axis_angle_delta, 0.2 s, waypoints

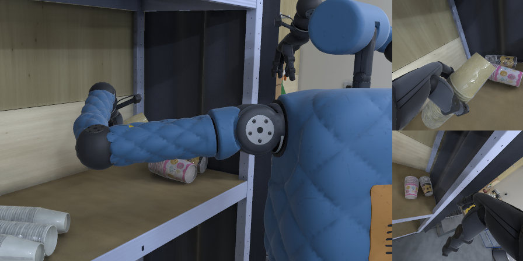R 469 25 388, 0 0 -100, 100 0 0, 96, tips 17 -13 122, 29 106 123, 6 107 125, -18 107 121. L 544 517 184, 27 -26 -93, -96 -17 -23, 59, tips 17 -7 124, 27 -81 124, 6 -83 124, -16 -85 121. Camera -827 560 481, 96 -20 -19, -20 -98 3

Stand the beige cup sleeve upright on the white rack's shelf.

right position: 0.0 0.0 0.0
left position: -1.8 0.4 -0.4; rotation: -0.92 -0.34 0.22 9.2; gripper: 4.4; thumb: 0.3 -2.9 -0.3; index: -0.1 1.8 -0.3; middle: 0.0 1.0 -0.2; ring: 0.0 0.4 0.0
